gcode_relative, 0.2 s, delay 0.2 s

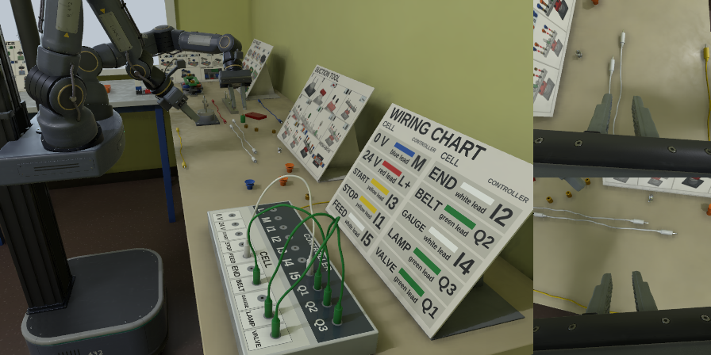R 409 -90 927, 62 19 -76, 29 -96 0, 26. L 579 26 925, 2 -56 -83, -100 -2 0, 26. Base. Camera 337 -1306 1267, 22 88 -42, 97 -25 0

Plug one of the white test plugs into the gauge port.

T1 G91 G1 X6.7 Y-1.9 Z-3.9 A-2.9 B2.3 C2.2 S25.6
T2 G91 G1 X-1.6 Y31.6 Z0.8 A5.5 B-0.1 C0.0 S25.6
